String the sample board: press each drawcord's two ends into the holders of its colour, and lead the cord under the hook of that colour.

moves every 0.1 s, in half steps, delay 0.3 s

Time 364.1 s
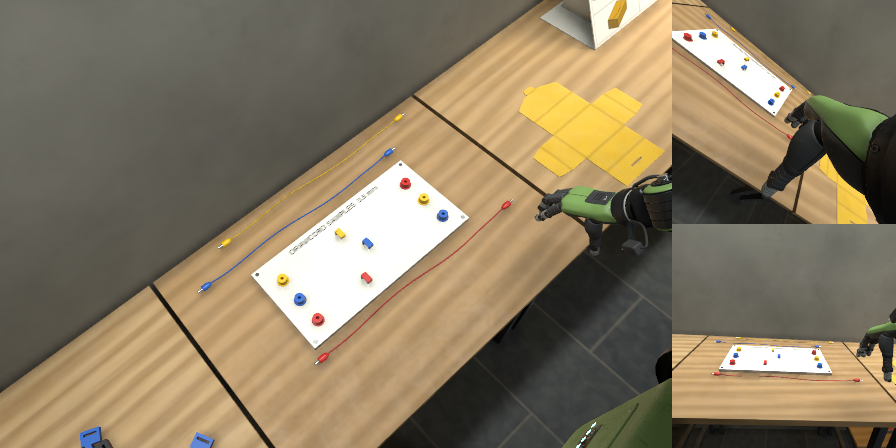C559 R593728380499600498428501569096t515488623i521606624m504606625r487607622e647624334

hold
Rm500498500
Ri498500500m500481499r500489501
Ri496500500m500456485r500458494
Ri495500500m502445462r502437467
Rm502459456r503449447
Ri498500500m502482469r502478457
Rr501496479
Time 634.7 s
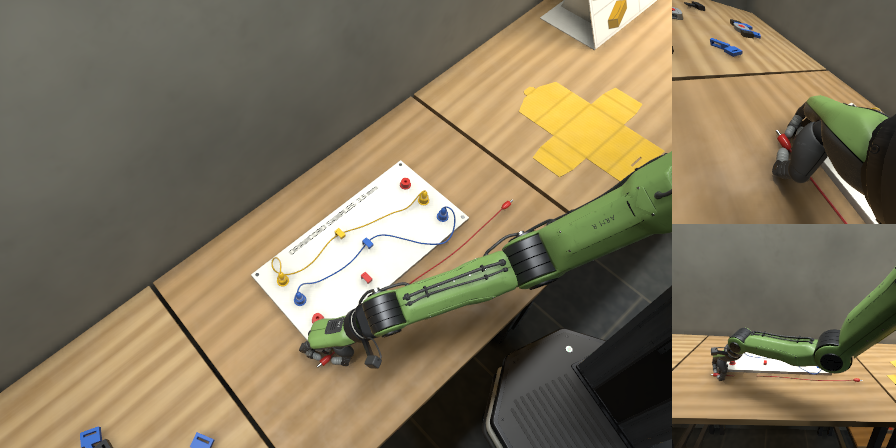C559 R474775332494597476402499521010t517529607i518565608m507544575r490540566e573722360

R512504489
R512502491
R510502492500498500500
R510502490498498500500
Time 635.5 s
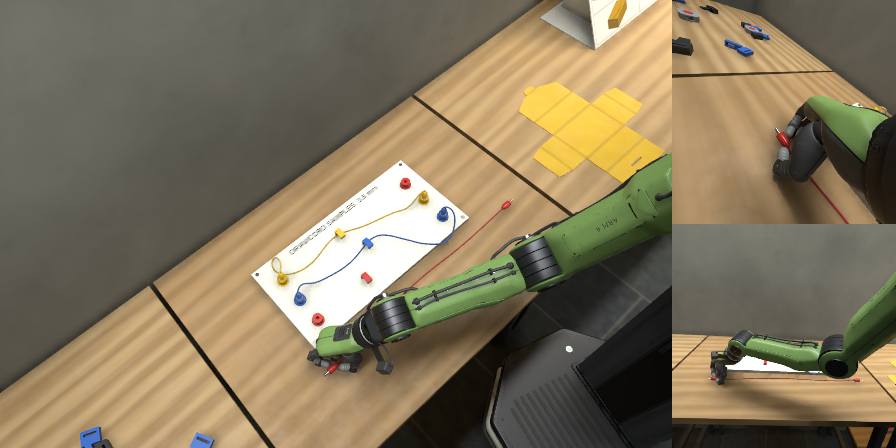C559 R479775327495597475402499518009t517531606i518565608m507544575r490540566e577725359

hold
Rt499497501
hold
Rt499497501
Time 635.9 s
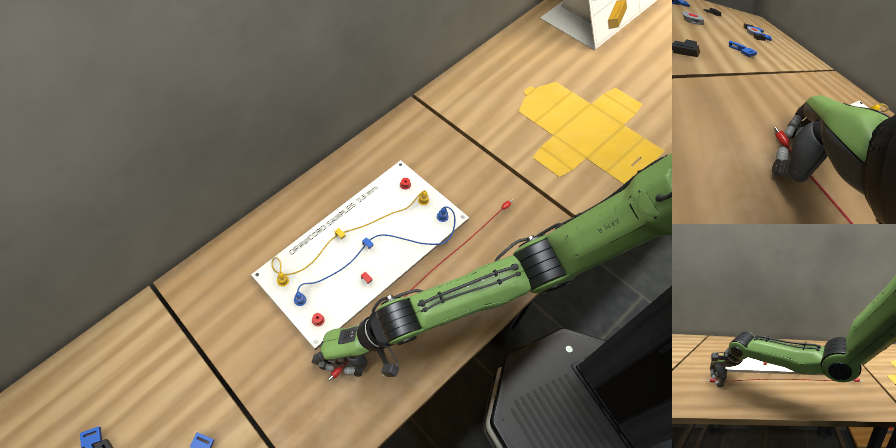C559 R481775326495596474402499517009t518530606i518565608m507544575r490540566e578725359

R498502500
R496502501
R494502499t500498502
R493502497500498500500
R495502497
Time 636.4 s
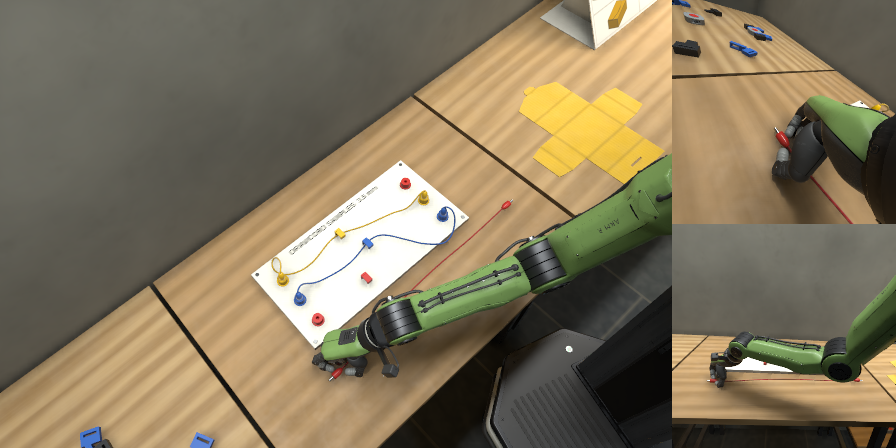C559 R481775326495596474402499517011t517529606i518565608m507544575r490540566e578725359

R495504497
hold
Rt500505500i500495500
hold
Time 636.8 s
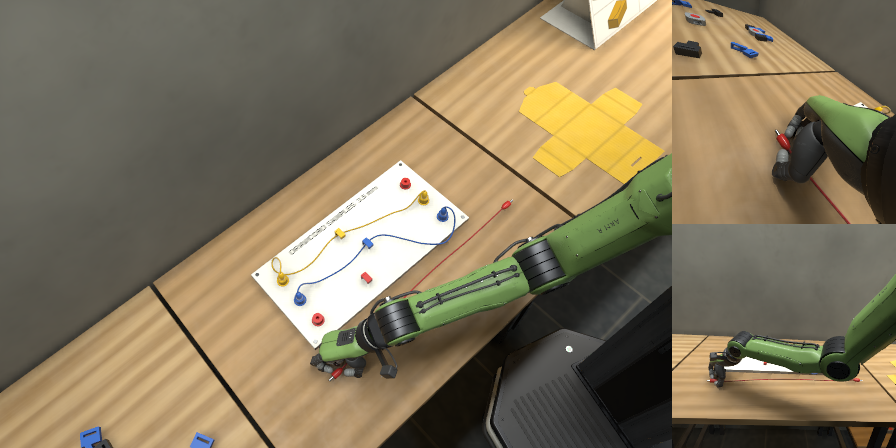C559 R480775325495596474401499517012t517527607i518565608m507544575r490540566e577725358

hold
Rt501503500i501495500
Rt500498500i500499500
Rt500500499i500498499m500500499r500500499
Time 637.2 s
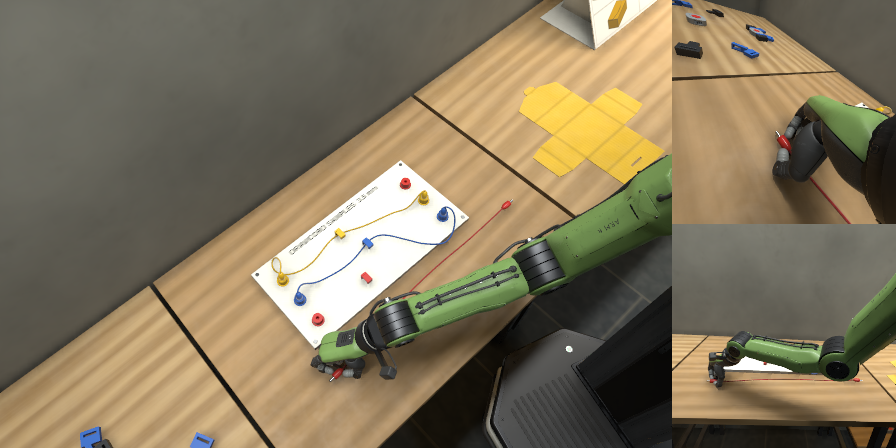C559 R480775325495596474401499516008t517530607i518562608m507544574r490540566e577725358

Rt500503498i500497497m500500497r500500497
Rt500503499
R498500502t501504499i501496499m500500497r500500497
Rt500501500i500498500m500500497r500500497
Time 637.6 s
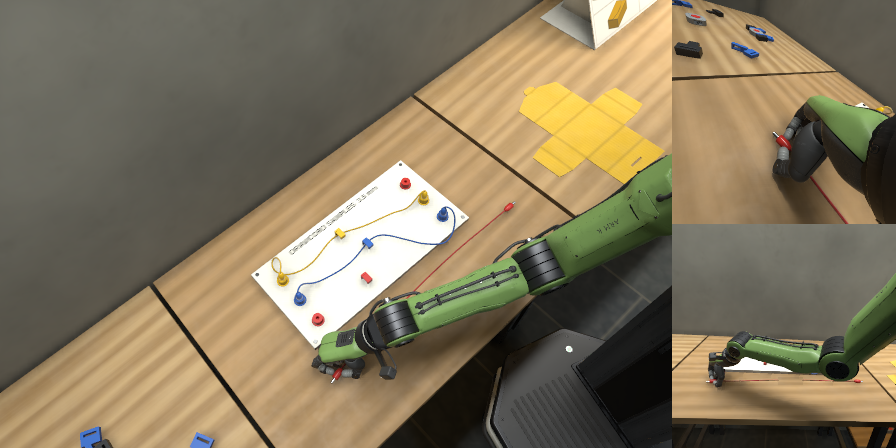C559 R480775325495596474401499517006t517531606i518560608m507544574r490540566e577725358

Rt500500501m500500497
Rm500500497r500501498
hold
Ri500499500m499500500
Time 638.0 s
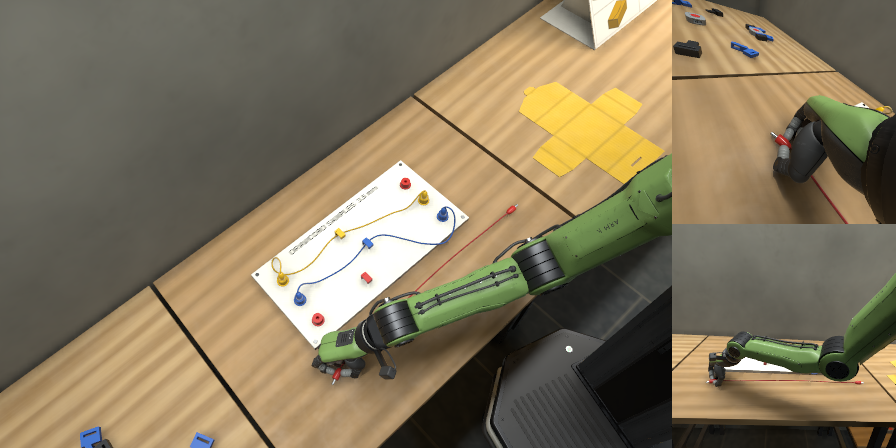C559 R480775325495596474401499517003t518533605i519558607m507544570r490540562e577725358

Ri500499500m500500501r500499501
R500500500498502502500t500499500i500502500
R500500498491508504500t500497500i500503500
R499502496484514504500t500496501m500500501
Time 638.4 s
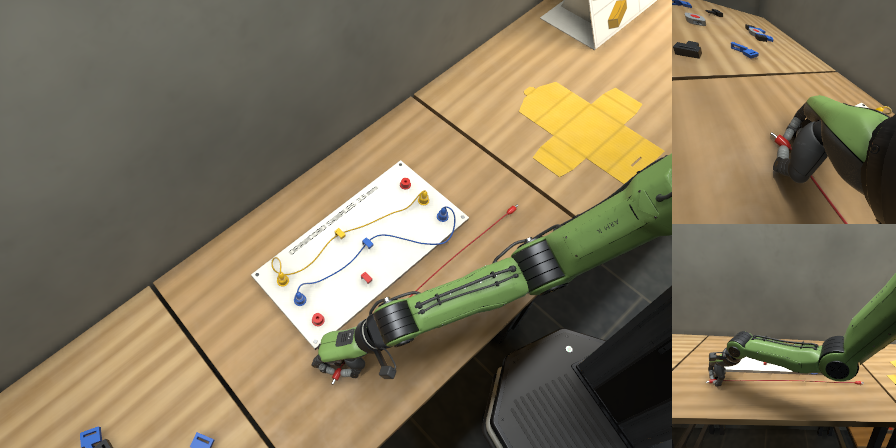C559 R480775325495596474401499517003t518533606i518558607m507544568r490541560e577725358

R499502496479518505500t500497501i500502500
R501502496479518507500t500498500
R502502498481514506500t500499499
R500502498483512508500
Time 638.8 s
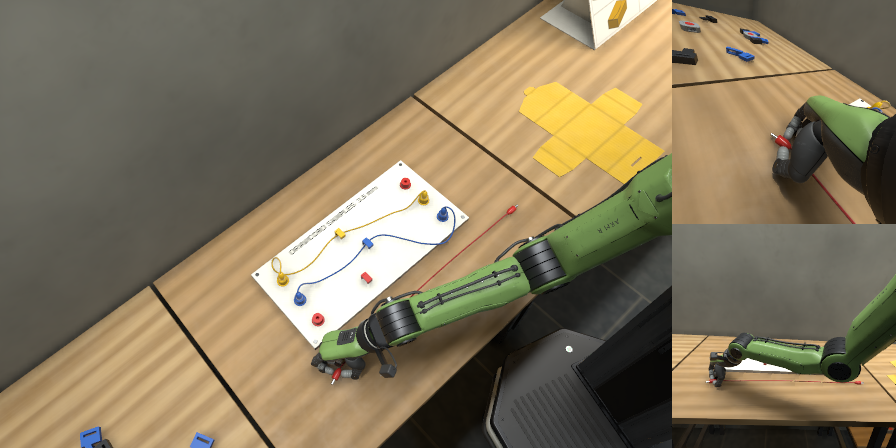C559 R479775325490594467403498524008t518530606i518561608m507544569r490540561e579726359

R500502498485510507500
R500502498489506505500
hold
R500502500
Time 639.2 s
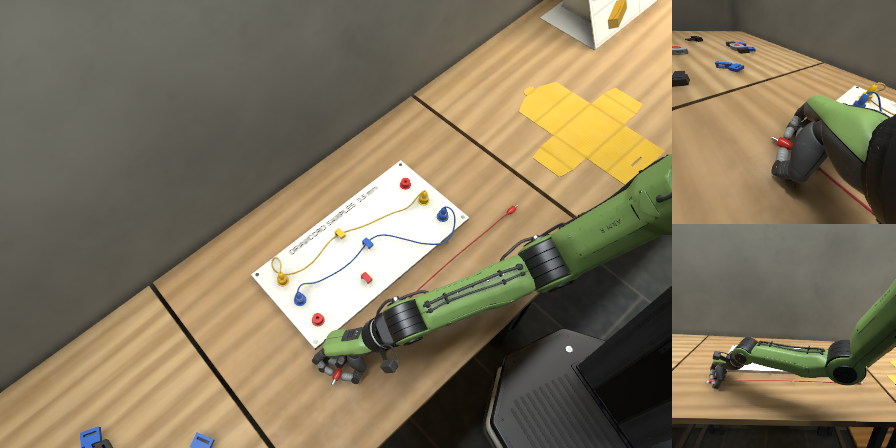C559 R479775324482588456406498533009t518529605i518562608m507544569r490540561e581727361

Rt500499501
hold
Rt499499501m500500505r500500505
R500502500t499502500i500497499m500500504r500500504
Rt500504500i501495498m500500499r500501500
Rt500505499i501494498r500500497
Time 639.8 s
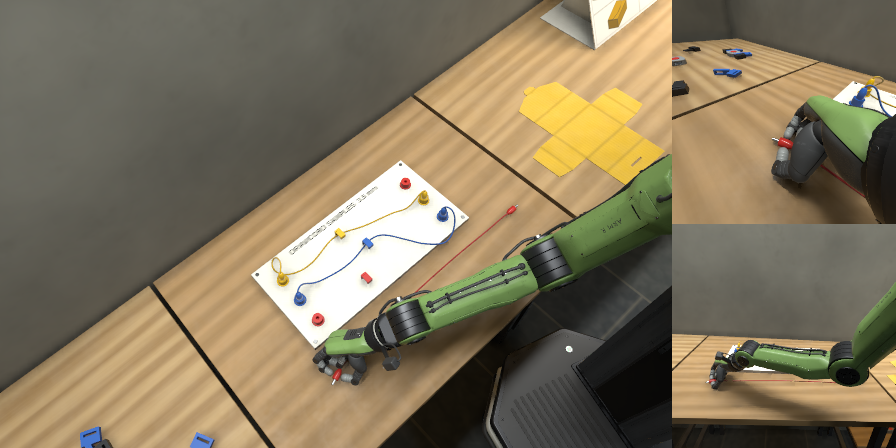C559 R480775324479585452407498536009t518529605i518562608m507544569r490540561e582727361

Rt500505499i501495498r500500497
Rt500505499i500496499m500500497r500500497
Ri500496499m500500497
Rt500505499i501495499m500500497r500501497
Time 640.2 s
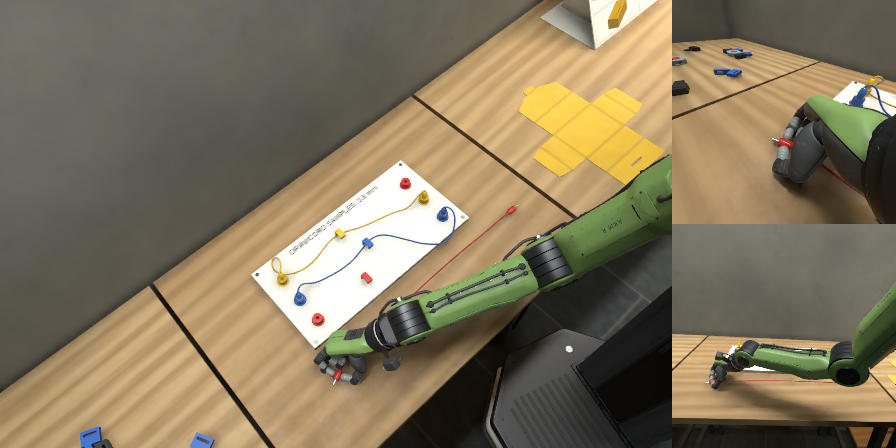C559 R480775323479585452407498536004t518532605i519558606m507544570r490540562e583727361

Ri501494498m500500497r500501497
Rm500500497
Rr500501498
R500500500m500501498r500501499
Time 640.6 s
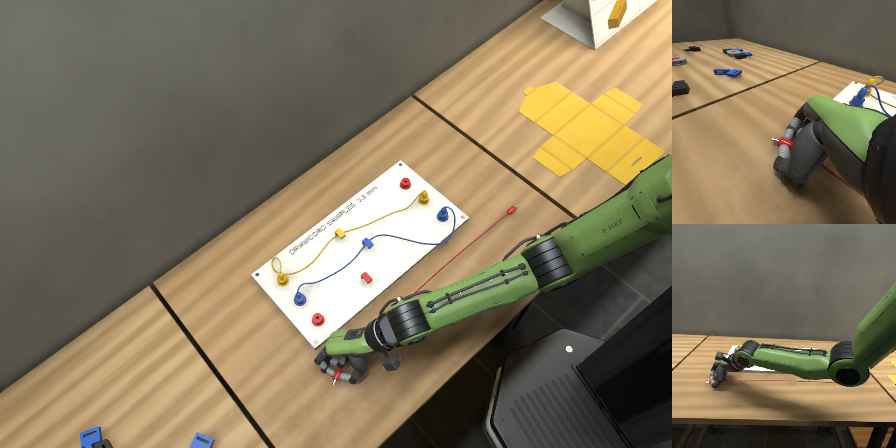C559 R480775323479585452407498536002t518534605i519558607m507544567r490541559e583727361

R500494500
R500488500
R500484500t500502499i501496498r500501499
R500482500500502500500t500500499i501497499m500500501r500500501
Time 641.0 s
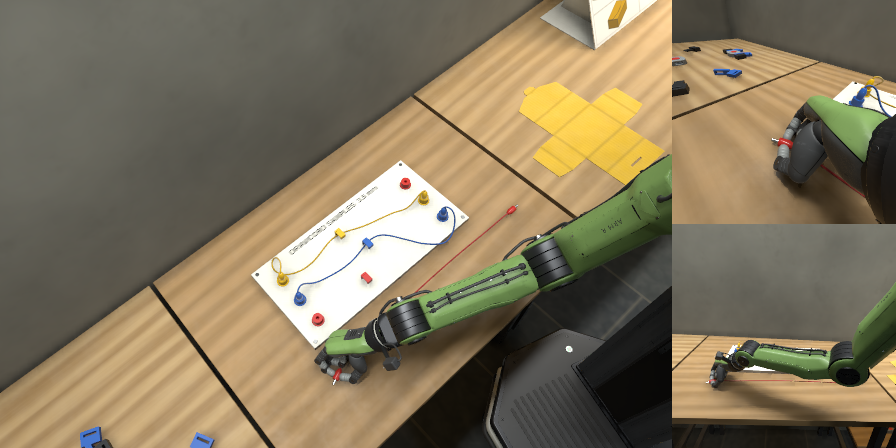C559 R480775324479586452407498536002t518534606i518558608m507544563r490542556e583727361

R500482498m500500502
R500488498i500497498m500500503r500499503
Rt500501500
hold
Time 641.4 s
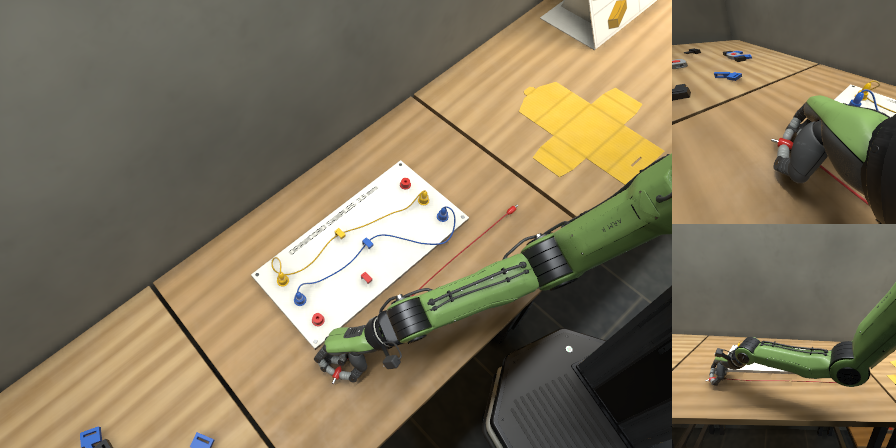C559 R480772324479586453407498537003t518534606i519558608m507545563r490543556e583727362

hold
hold
R500490502505494505500
R501482504508488510500
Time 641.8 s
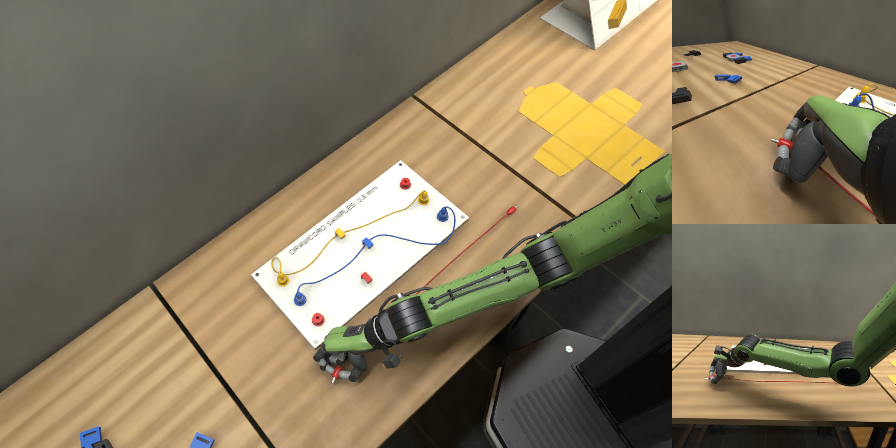C559 R480771324479586453407498537003t518533606i518558608m507545566r490542559e583727362

R501480506511486512500
R499480506513486511500
R497480507515486511500
R498482509517486511500
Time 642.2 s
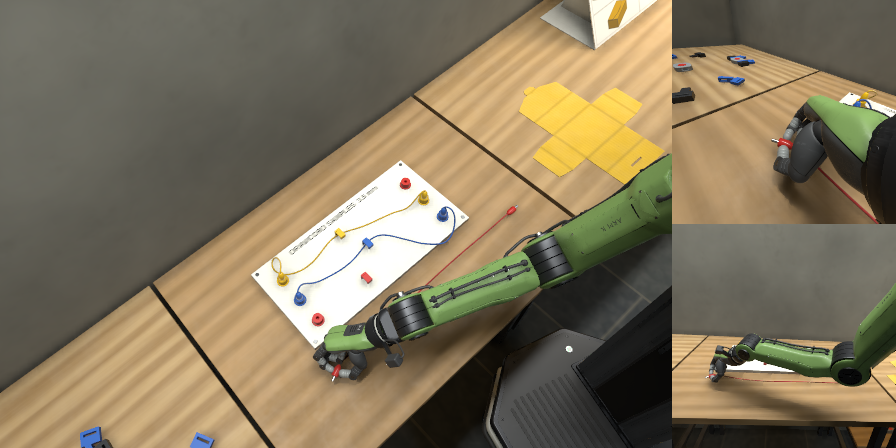C559 R480768324477586455405491531003t518533606i518558608m507545566r490542559e584728364

R498482509517484513500
R498484509519484512500
R496484509519484512500
R496484509521484512500
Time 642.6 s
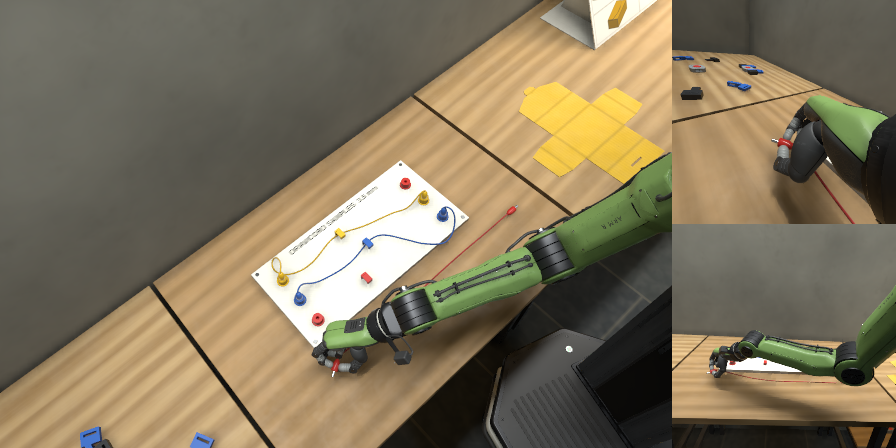C559 R479764326475589462404482521003t518533606i518558608m507545566r490542559e585728365

R496486511521484512500
R494488512522484514500
R492490512523484513500
R494490512525484511500
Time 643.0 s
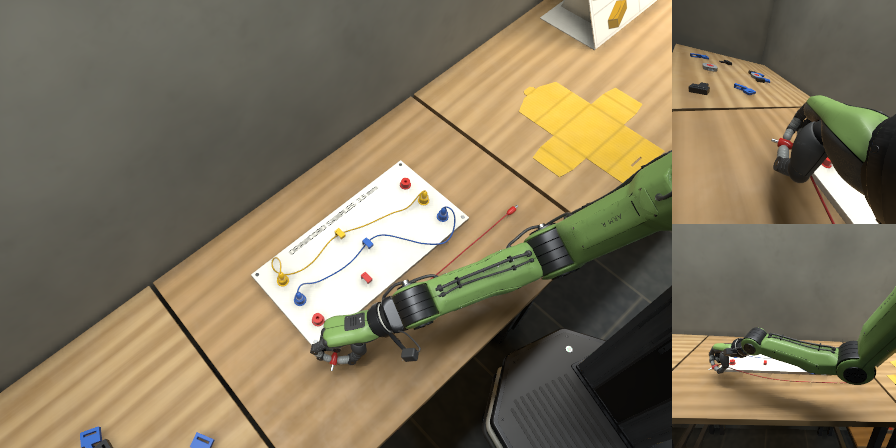C559 R478760328471591472404471506003t518533606i518558608m507545566r490542559e585728367

R494490512525484511500
R495490513525484513500
R493492514527484512500
R493492516527484510500
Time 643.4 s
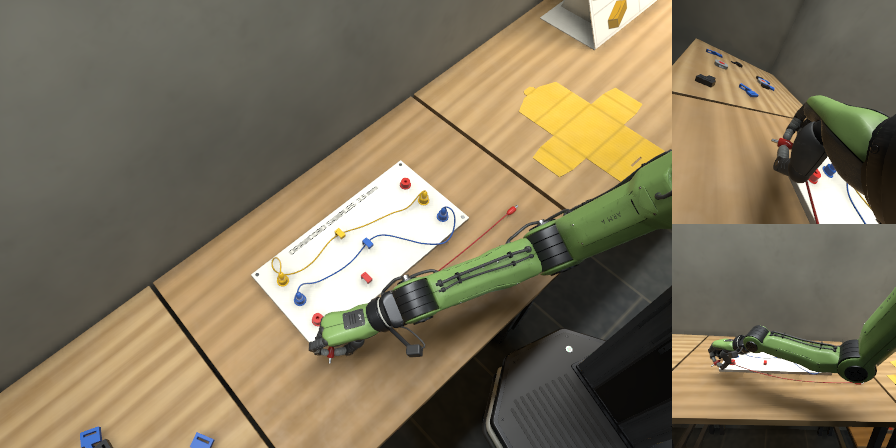C559 R477758330465592485408463488003t518533606i518558608m507545566r490542559e585728369

R493492516527486510500
R493494516527486510500
R493494516527486512500
R494494518529486512500
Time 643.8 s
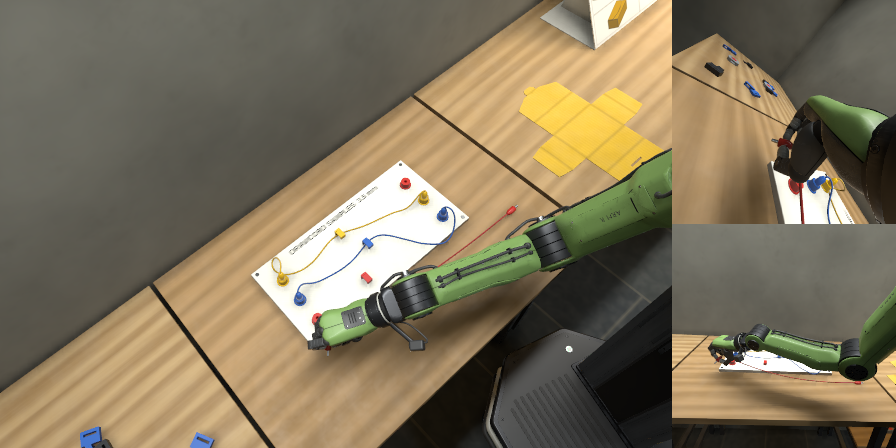C559 R475755334457590500415459467003t518533606i518558607m507545566r490542559e585727372

R494496518529486510500
R494496518529486510500
R496498517526488508500
R495498515526488508500
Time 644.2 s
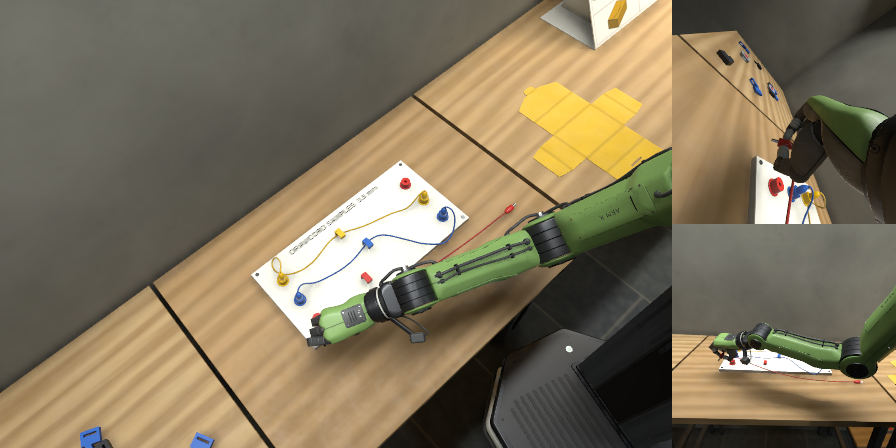C559 R474754337450586512422461451003t518533606i518558607m507545566r490542559e585727373

R495500515528488508500
R496500517528488508500
R494500518526488508500t500503499i501497499m500499501
R494502518526490508500
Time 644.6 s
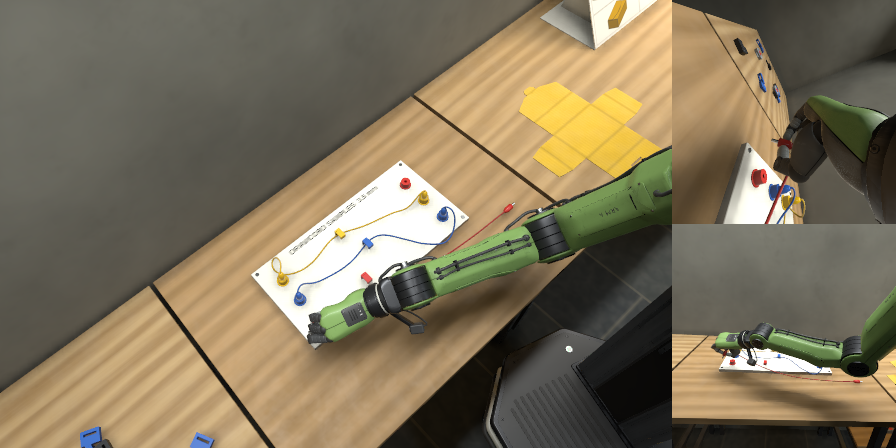C559 R472753341442578524430468436003t518533606i518558607m507545566r490542559e585727375

R496504517526490506500
R497504515524490505500
R495506515524490505500
R495508515524492505500
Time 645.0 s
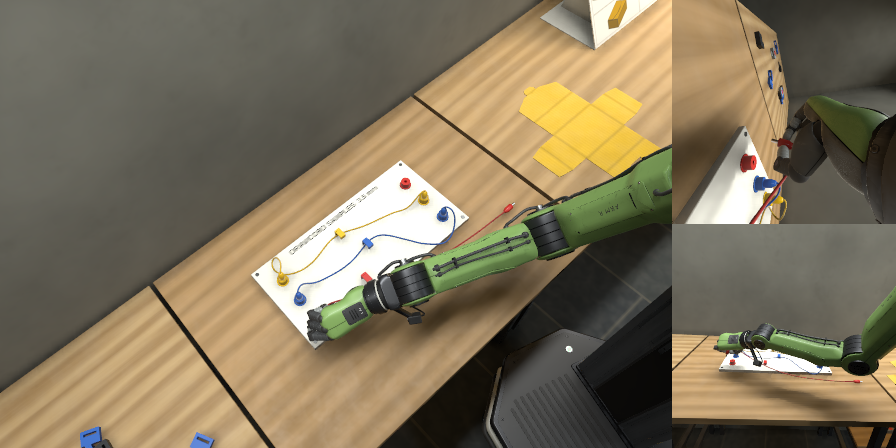C559 R471754345434567535439480423003t518533607i519558608m507544567r490542559e585726377

R493512516523492503500
R493520514520494500500
R494524508516496496500
R496526501509498496500
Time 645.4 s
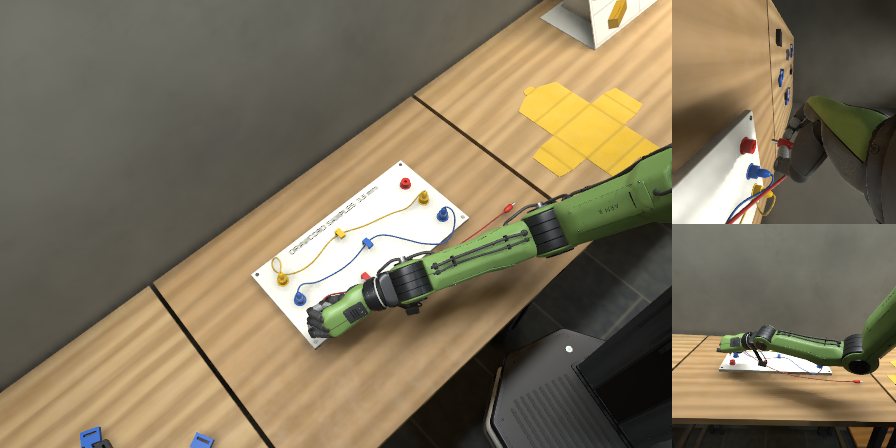C559 R470755349429558541445493417003t518533607i519558608m507544567r490542559e584726378

R498516498503500497500
hold
hold
hold
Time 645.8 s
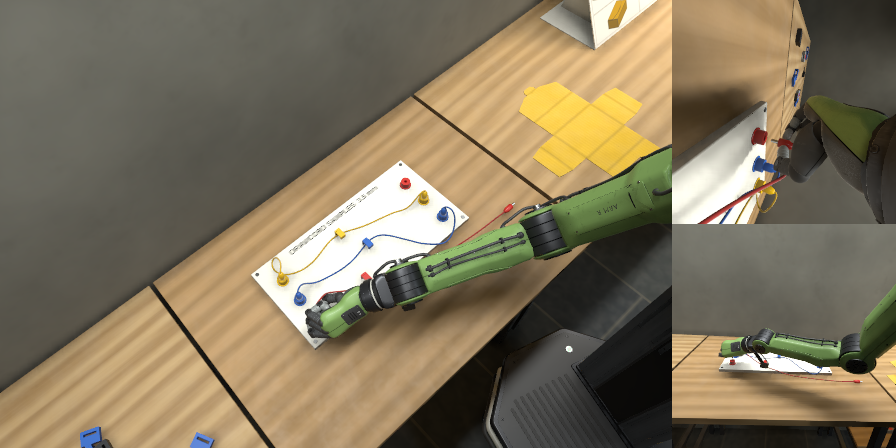C559 R469761350429555545447502415003t518533607i519558608m507544567r490542559e583726376

hold
R500502500
R502504500
R502506498
R500506498
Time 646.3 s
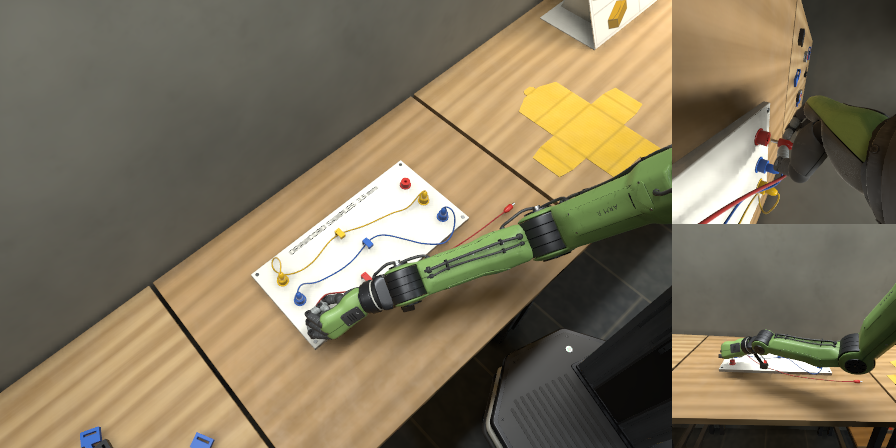C559 R469761350430555545447502415003t518533607i519558608m507544567r490542559e583726375

R500506500502500500500
R500506500
R500506500500500500500
R500504500
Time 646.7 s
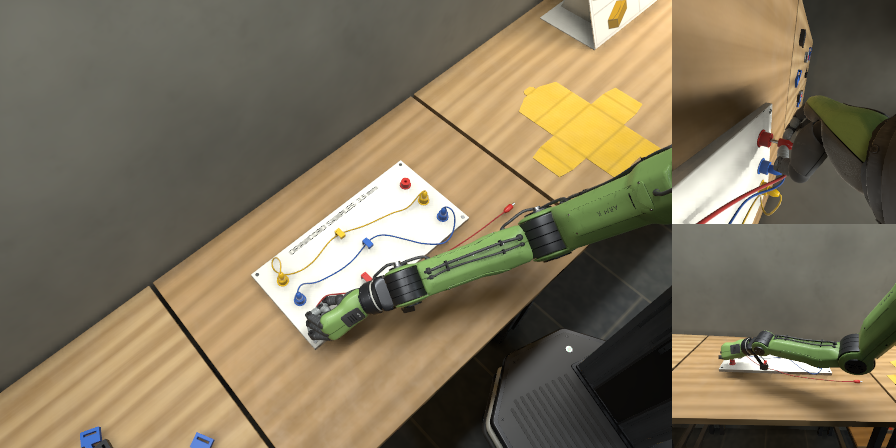C559 R469762350430555545448502415003t518533607i519558608m507544567r490542559e583726375

R502504500
hold
R500502500i500496499
Rt500504498i500495498m500501499
